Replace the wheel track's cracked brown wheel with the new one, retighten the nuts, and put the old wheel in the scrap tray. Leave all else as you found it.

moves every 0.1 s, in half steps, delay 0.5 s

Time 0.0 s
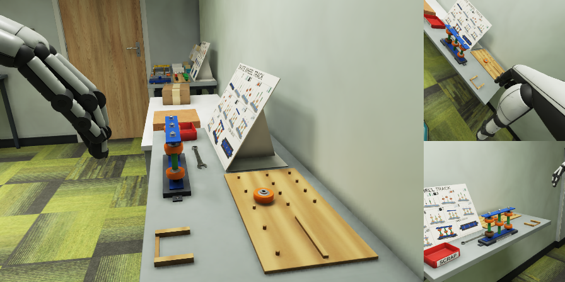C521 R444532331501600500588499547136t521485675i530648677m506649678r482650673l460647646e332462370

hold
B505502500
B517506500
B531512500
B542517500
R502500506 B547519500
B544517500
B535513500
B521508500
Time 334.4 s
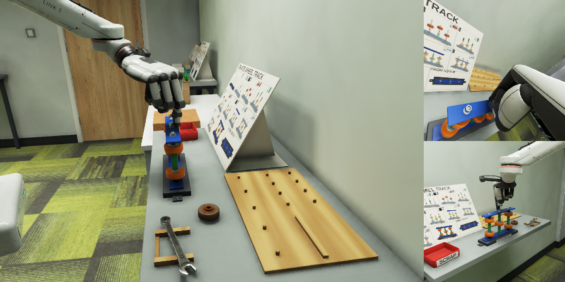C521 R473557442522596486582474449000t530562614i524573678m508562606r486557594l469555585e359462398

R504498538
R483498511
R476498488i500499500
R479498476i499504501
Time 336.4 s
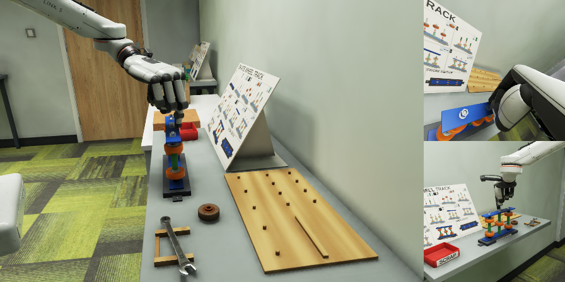C521 R477557442522597486582474449000t530562614i525567677m508562606r486557594l469555585e362463400

R495500481
R528500483
R540502512
R530498542i499502501
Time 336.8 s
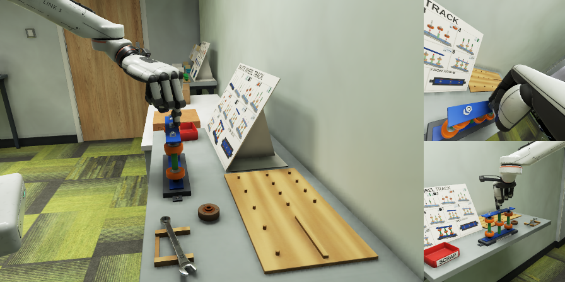C521 R474556442523596486582473449000t530562614i524570677m508562606r486557594l469555585e360462399

R506498536
R482498509
R476498488i500502501
R479498476
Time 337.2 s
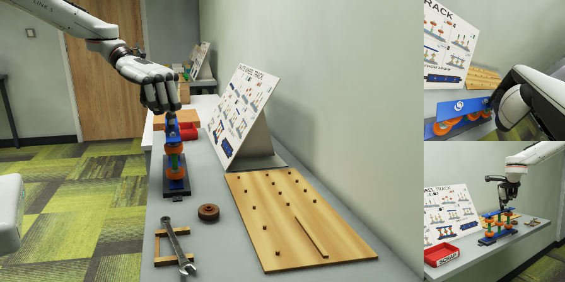C521 R474557438522597486582474449000t530562614i525565676m508562606r486557594l469555585e360462398

R472502474
R468500479
R497498480
R531498481i500495499
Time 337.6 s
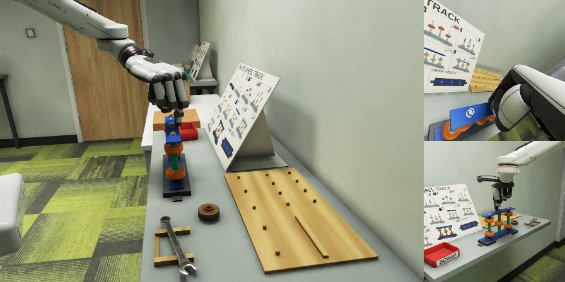C521 R475557444522597486582474449000t530562614i525566676m508562606r486557594l469555585e362463401

R541502511
R530500542i500499500
R504498538i500501500
R482498509
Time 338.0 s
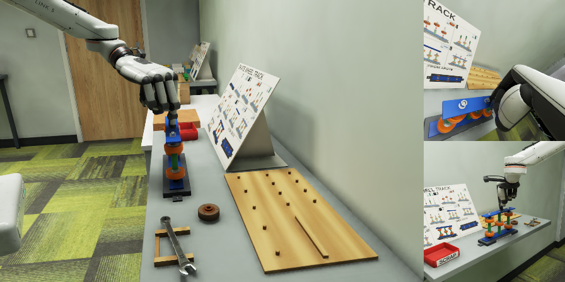C521 R470557440523596486582474449000t530562614i524572678m508562606r486557594l469555585e357462396

R476498486
R479498476i500502501
R473500478i500501501
R471500482i500499500
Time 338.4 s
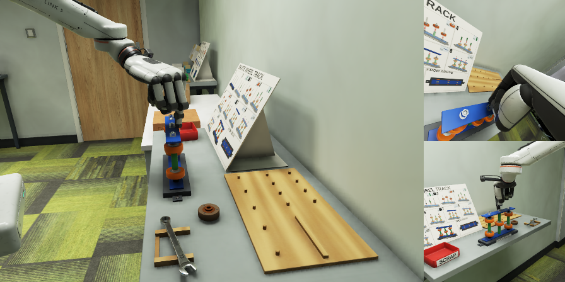C521 R477557443522597486582474449000t530562614i525567676m508562606r486557594l469555585e362463401

R498500478i500493498
R530500479i501493498
R541500511i501496499
R530498542i500499500
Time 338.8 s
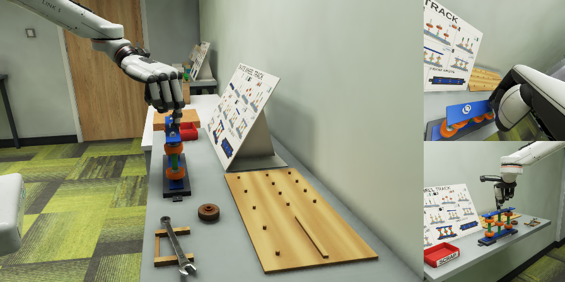C521 R473556442523596486582473449000t530562614i524573678m508562606r486557594l469555585e360462399

R504500538i500501500
R482500509
R476498488
R477498477
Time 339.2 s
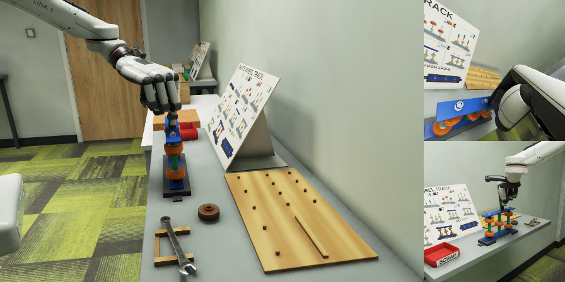C521 R473557438522597486582474449000t530562614i524568677m508562606r486557594l469555585e358462397

R470500475i499502501
R467502477i499498500
R494502479i500498499
R527500476i500497499
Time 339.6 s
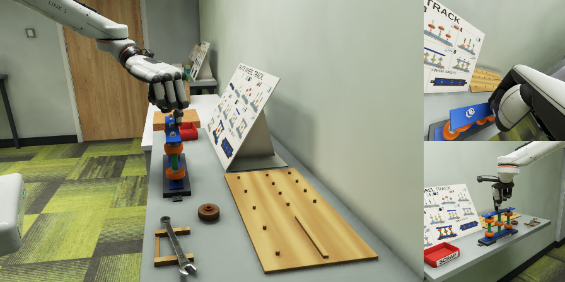C521 R475557444522596486582474449000t530562614i525565676m508562606r486557594l469555585e362463401

R528500483i500498500
Ri500499500
R499498498
hold
